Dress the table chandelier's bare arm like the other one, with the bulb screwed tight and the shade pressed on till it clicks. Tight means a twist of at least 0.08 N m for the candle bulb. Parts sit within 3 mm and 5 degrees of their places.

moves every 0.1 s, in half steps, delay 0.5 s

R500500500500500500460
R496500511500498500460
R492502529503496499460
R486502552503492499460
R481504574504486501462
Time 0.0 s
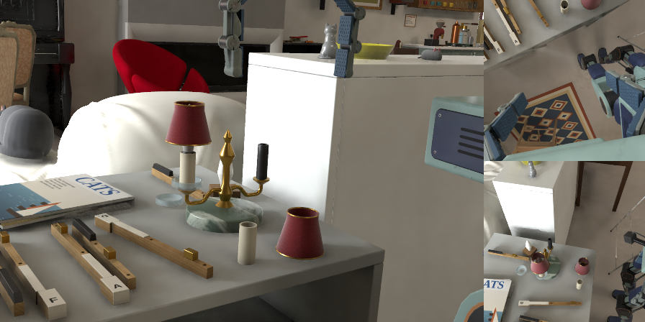C513 R512512429499600500591501542138e583390423

R479504592505482504500
R481504599505480504500
R482502604505478504500
R486502603505478504500
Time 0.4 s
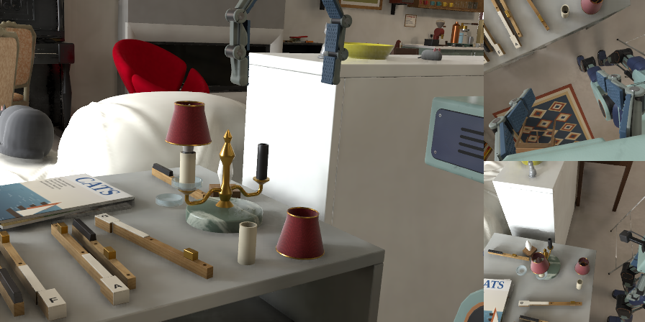C513 R511512433500600501590500544108e582390424

R490502604507478504500
R490504604506476506500
R491504602506476506500
R490506604506474506500
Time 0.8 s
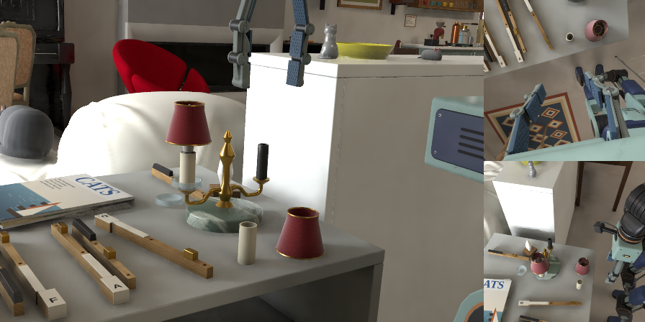C513 R507513454498600504583500556077e577391430

R488508606506474506500
R488510606506474506500
R486514603506474508500
R485518600506474508500
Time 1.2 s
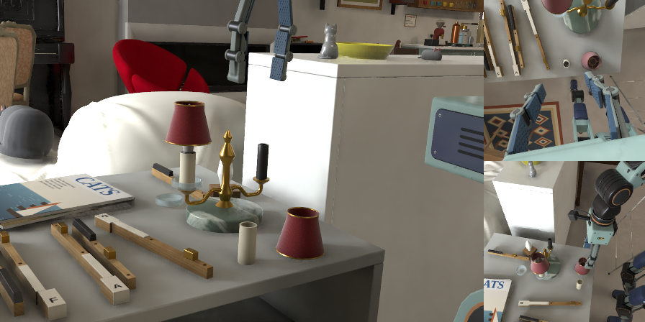C513 R505514477493600507571500570077e574393438

R481522601506472508500
R477526598504472508500
R474534595504474508500
R470542589503474510500
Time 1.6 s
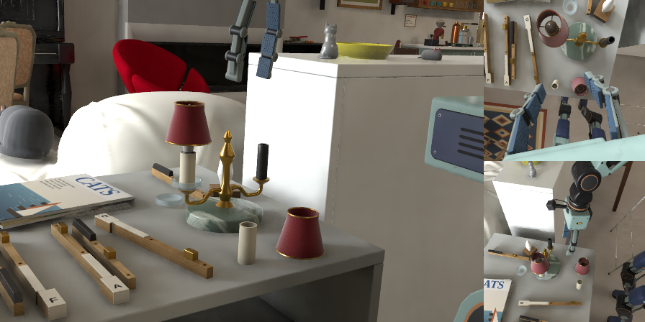C513 R503516501488599508556500583077e571398450

R462552580503474510500
R457560576503474510500
R452568562503476510500
R449574550503476510500
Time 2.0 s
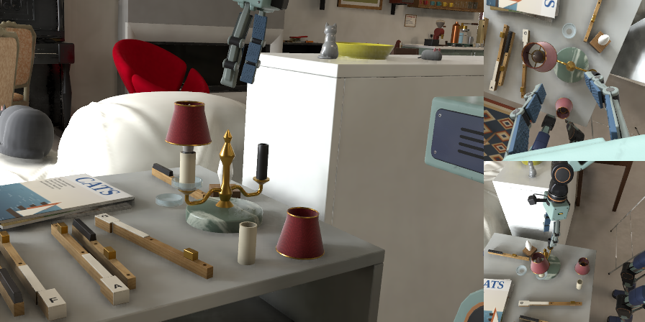C513 R499521523481598507537500593077e569406466

R445582536503476510500
R445586526503478510500
R443588512501478509500
R444592502502478507500
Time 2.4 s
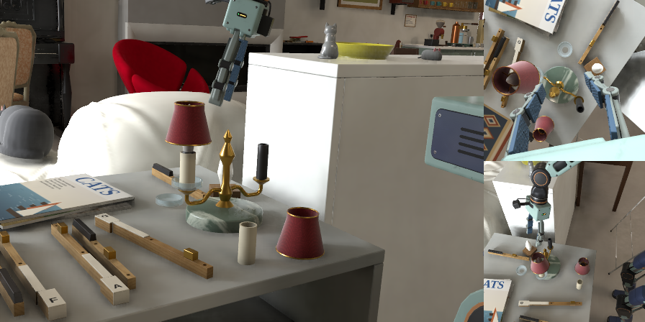C513 R491534541474597504517501598077e566422483

R449588493502480507500
R455582489502484507500
R468570489500488506500
R480550489501492504500
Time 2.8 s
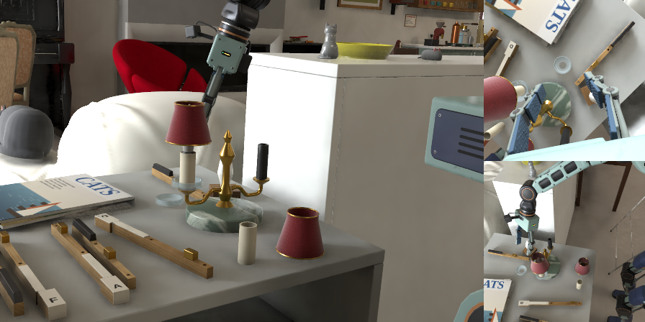C513 R479552549468595499499501600077e560444495

R490528492501496503500
R495510496
hold
hold
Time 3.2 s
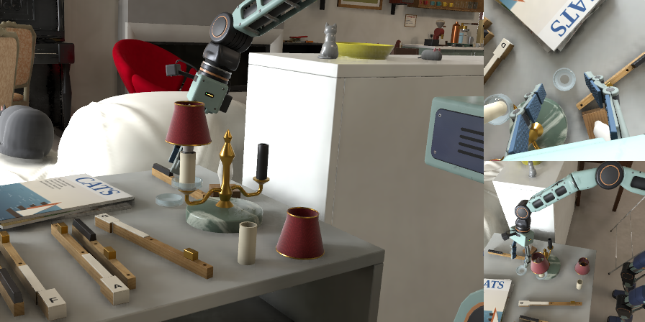C513 R470571548465593494484500599077e553466498

R500502500
R500512500
R501524498
R501536498
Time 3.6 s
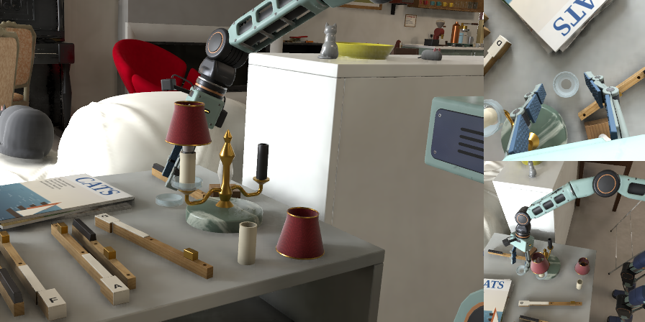C513 R468576547464593493481500598077e551473498

R500538500
R498530499
R498520499
hold
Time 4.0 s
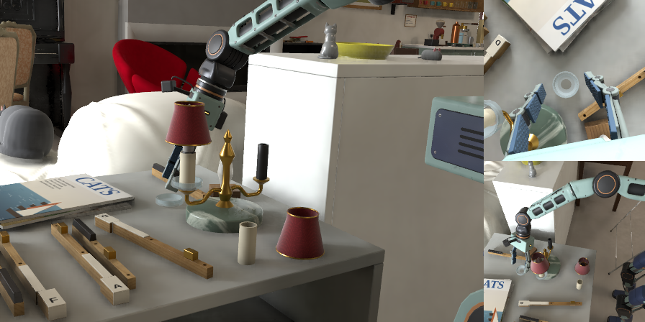C513 R468578547464593493481500598077e551474498

R500502500
hold
R500500500500500500476
hold
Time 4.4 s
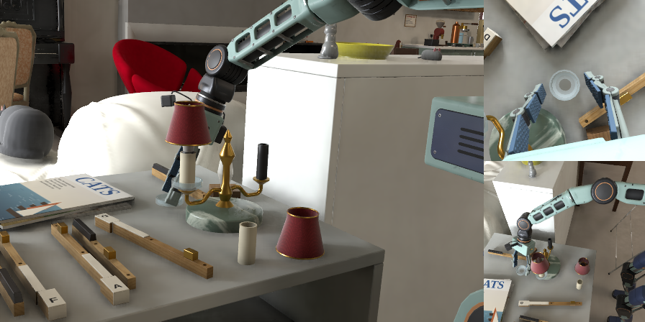C513 R468585547464593493481500598077e550480497

hold
hold
hold
hold
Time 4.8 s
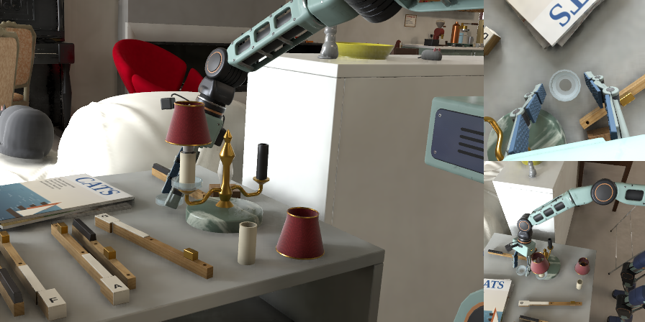C513 R468586546464593493481500598077e550481497

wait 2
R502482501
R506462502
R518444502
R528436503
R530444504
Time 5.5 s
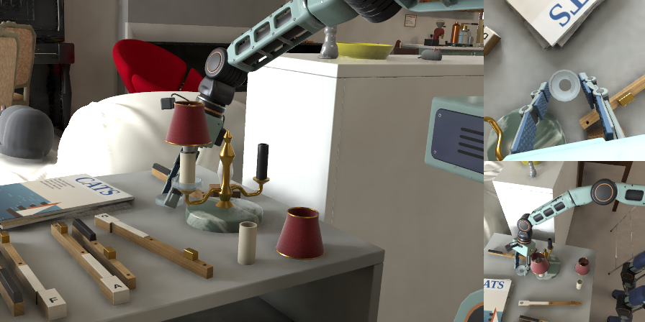C513 R468586546464593493481500598057e550481497

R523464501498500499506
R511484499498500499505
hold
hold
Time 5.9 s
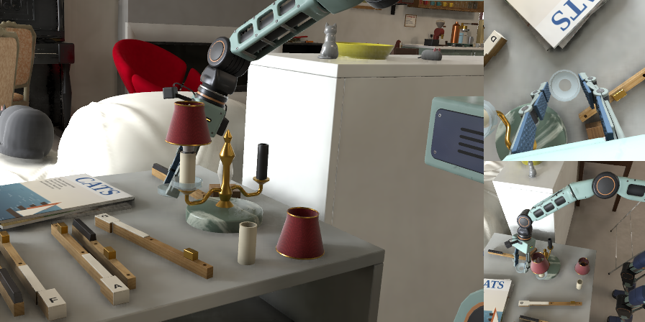C513 R469579547464593494482499598058e553473498

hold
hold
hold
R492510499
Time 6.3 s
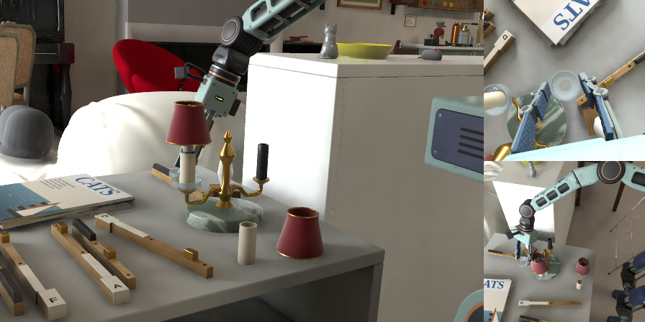C513 R474570547464593493482500598057e557464500

R484522499
R473536499
R467544497
R475546498
R487540500
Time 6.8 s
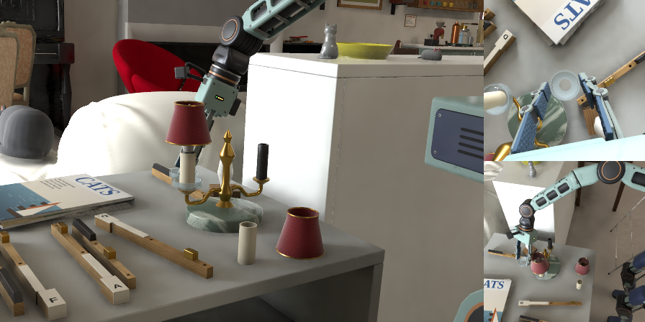C513 R474570547464593493482500598057e557464500

R497530501
R500518500502500501514
R500508500500500500510
hold
